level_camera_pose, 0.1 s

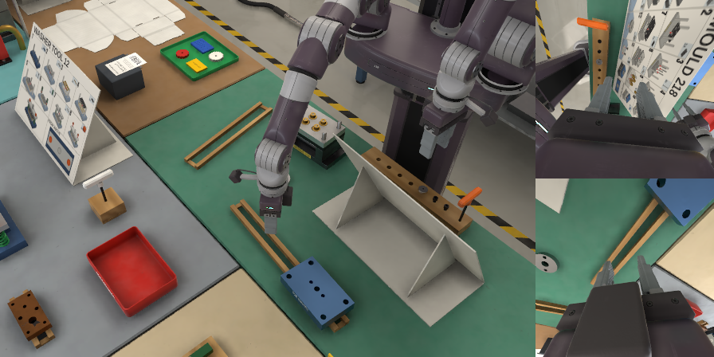R 14 1027 798, 0 100 0, -12 0 -99, 44. L 372 823 850, 0 100 0, -78 0 -63, 44. Base. Camera 1974, 0 74 67, 100 0 0
R503757449500600500488500401044 L593706462500600500422500437044 B500500500

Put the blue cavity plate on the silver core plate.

R504757450 L593706463 B537540499
